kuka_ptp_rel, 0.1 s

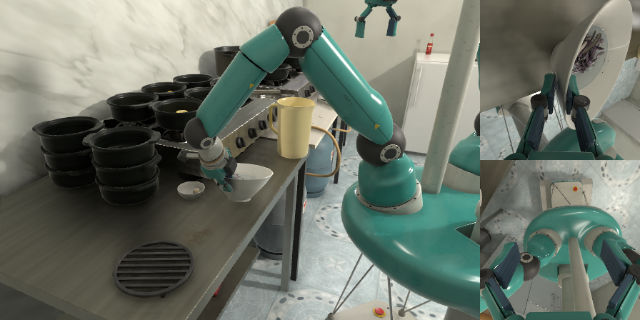R joints -59 25 64 -11 108 57, 299 56 463, 0 0 -100, 0 -100 0, 96. L joints 74 16 108 29 58 -50, 258 512 103, 40 -40 -82, 58 -59 57, 12. Torso joints 510. Camera -548 777 566, 85 -32 -42, -35 -94 0

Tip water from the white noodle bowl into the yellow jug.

L: GRIP(0.1)
